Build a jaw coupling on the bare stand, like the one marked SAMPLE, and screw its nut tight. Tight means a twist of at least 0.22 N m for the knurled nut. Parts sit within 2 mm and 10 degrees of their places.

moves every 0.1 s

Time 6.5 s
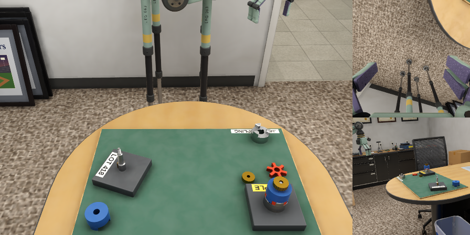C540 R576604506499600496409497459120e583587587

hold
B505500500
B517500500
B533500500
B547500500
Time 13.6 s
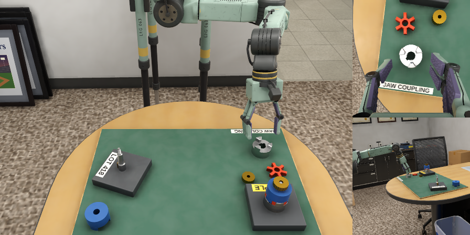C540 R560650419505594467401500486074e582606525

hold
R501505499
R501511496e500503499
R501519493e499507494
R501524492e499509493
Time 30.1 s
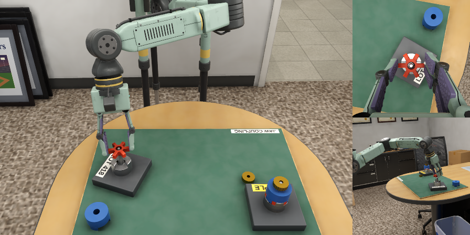C540 R463639393506593465402500483051e534583466

R500520500
R500517501
R500514500
R500510500
R500507500
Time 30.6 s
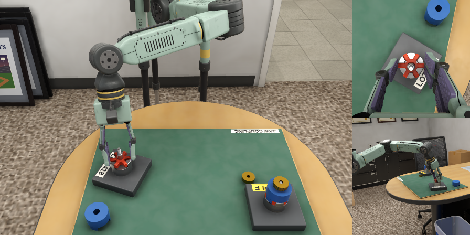C540 R463648393506593465402500482051e534587465

hold
hold
hold
R500501500500500500515
R500501500500500500513
hold
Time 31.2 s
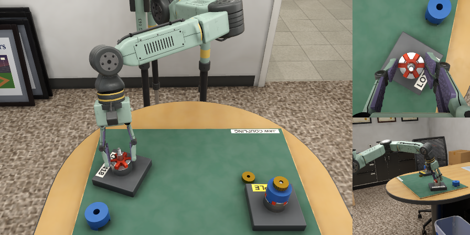C540 R463649393507593465402500482056e534587465

hold
hold
hold
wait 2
R499500497500502500509
R498499491500504500500
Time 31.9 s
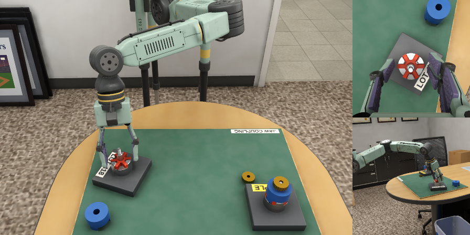C540 R463649392506593465401500484067e534587465

R494498479500508500500
R490497468500512500500e485506491
R488496459499515500500e479508488
R487496455499517500500e475510487
R487496456499517501500e473511487
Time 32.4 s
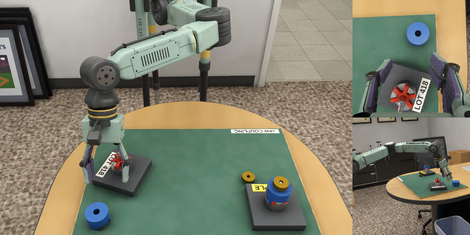C540 R458647374497594465400500508074e525591459

R489496462498515500500
R493497474498510500500
R496498485499506500500
R499499494
hold
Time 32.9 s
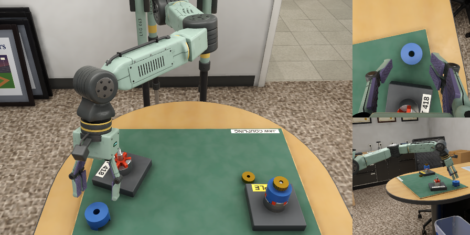C540 R455646364492593465402500521074e516595456

hold
R499503499499500500500
R499506497
R499514495
R498520492
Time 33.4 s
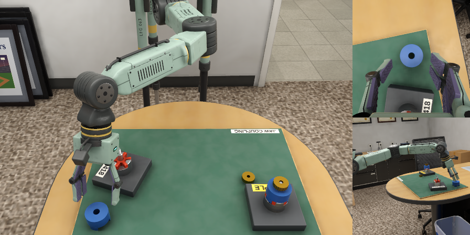C540 R455650363492593464402500521074e516596455

R498524491
R498523491
R499517493e494508498
R499510496e496502499
hold
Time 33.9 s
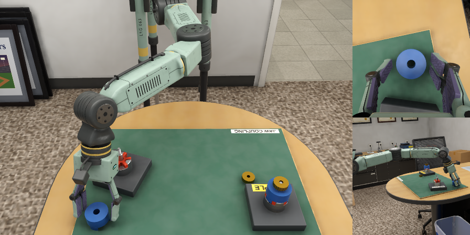C540 R454659359493593464402500521074e512601454

R500501500
hold
R500500500500500500469
hold
hold
hold
